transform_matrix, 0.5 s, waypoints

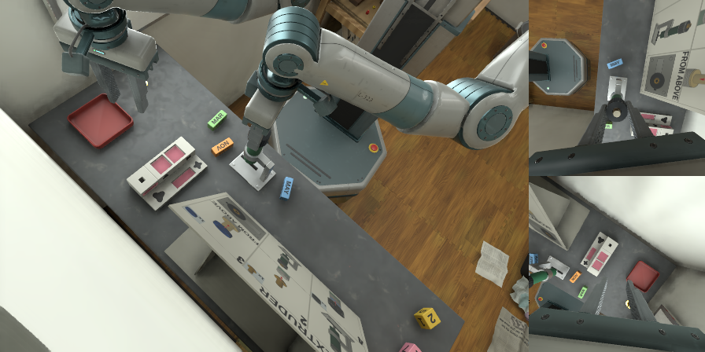R 730 -327 985, 0 0 -100, 34 -94 0, 44. L 599 -108 948, 0 0 -100, 98 18 0, 43. Camera 919 11 1543, -39 -8 -92, -59 78 18
right matrix: 0.939 0.343 0.001 0.730 0.343 -0.939 0.004 -0.327 0.003 -0.003 -1.000 0.985; gripper: 0.044
left matrix: -0.183 0.983 0.001 0.599 0.983 0.183 -0.001 -0.108 -0.002 0.001 -1.000 0.948; gripper: 0.043

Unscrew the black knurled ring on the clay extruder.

right matrix: 0.939 0.343 0.002 0.729 0.343 -0.939 0.003 -0.327 0.003 -0.002 -1.000 0.985
left matrix: -0.187 0.982 0.000 0.599 0.982 0.187 0.000 -0.107 0.000 0.000 -1.000 0.948; gripper: 0.058
